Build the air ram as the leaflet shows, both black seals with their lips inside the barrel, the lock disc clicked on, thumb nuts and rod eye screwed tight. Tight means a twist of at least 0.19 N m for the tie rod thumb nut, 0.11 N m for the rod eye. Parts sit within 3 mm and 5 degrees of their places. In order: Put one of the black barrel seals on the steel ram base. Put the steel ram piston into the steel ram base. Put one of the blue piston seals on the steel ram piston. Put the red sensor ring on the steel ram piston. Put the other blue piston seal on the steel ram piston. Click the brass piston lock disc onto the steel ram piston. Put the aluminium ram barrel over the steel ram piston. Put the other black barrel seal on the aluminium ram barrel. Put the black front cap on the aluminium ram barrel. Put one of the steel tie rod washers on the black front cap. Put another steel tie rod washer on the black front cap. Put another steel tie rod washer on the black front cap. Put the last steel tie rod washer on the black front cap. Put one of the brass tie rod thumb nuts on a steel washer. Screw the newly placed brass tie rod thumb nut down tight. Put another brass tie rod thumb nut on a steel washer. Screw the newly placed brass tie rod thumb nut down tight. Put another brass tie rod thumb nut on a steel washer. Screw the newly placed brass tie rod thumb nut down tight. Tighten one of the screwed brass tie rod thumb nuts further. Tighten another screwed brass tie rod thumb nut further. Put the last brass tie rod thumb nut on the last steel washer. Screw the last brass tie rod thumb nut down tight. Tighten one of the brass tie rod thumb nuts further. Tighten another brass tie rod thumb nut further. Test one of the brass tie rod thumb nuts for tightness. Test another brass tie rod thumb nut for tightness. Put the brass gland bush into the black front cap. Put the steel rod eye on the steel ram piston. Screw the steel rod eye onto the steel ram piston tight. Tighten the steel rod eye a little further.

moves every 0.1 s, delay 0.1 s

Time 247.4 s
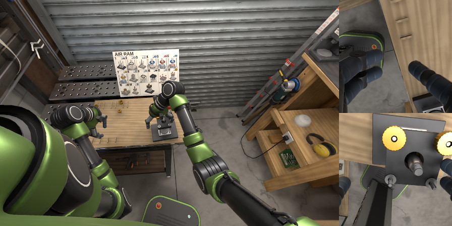C557 R487675349500600501594500535107t500436646i512559648m488563647e534639277 L416669335499600500530500595030t500524645i512477647m488477647e450658256

R510487517i500504499
R503481516
R499480511
R498483507
R498488504
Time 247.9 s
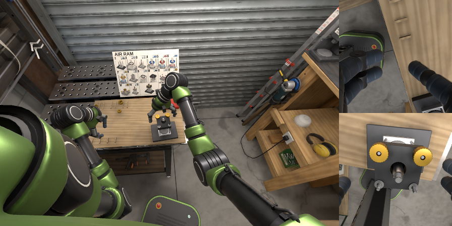C557 R489669355500600500594500535110t500436646i512563647m488563647e534634282 L416669335499600500530500595030t500524645i512477647m488477647e450658255

R499492502
hold
hold
hold
hold
R508495493500503500500 L496497506t500502500i500498500m500498500
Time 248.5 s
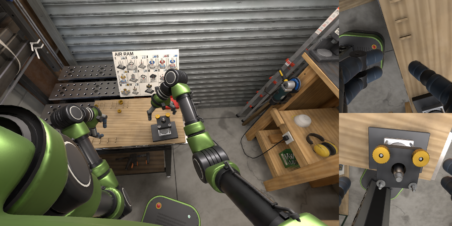C557 R489667356500600500594500535110t500436646i512563647m488563647e533633283 L416669335499600500530500595030t500524645i512477647m488477647e450658255

R517491486500507500500 L490495515
R529490477500513500500 L481497531500499500500
R538491470500518500500 L473501545
R543494466500521500500 L465508558501498500500
R543495466500523500500 L460512566501497500500
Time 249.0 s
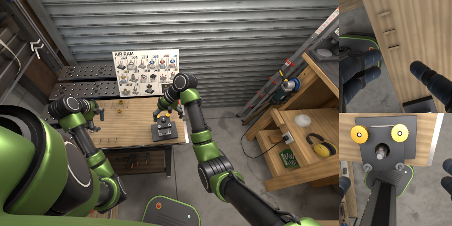C557 R498664349500600501598500520110t500436646i512563647m488563647e538640277 L409669347500600499529501596034t500526645i512475647m488475647e444657265

R541497467500523500500 L457517569501497500500
R539498468500524500500 L457520570501497501500
R538499469499524500500 L457524569501497501500
R538499470499524500500 L458527568501497501500
R538500470499523500500 L460531565501497501500
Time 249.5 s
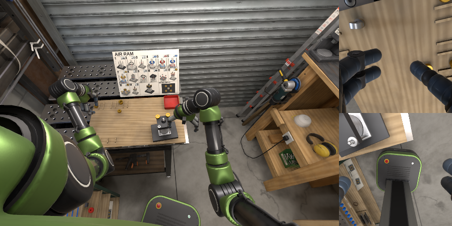C557 R517663334500600501598501481110t500436646i512563647m488563647e548651257 L389679380500600499525501597034t500526645i512475647m488475647e427648292

R538501470500523499500 L463535560
R538502470500523499500 L470537549502498501500
R538502469500524499500 L477536537502498501500
R540503468500524500500 L486531522
R542504466500523500500 L492524511
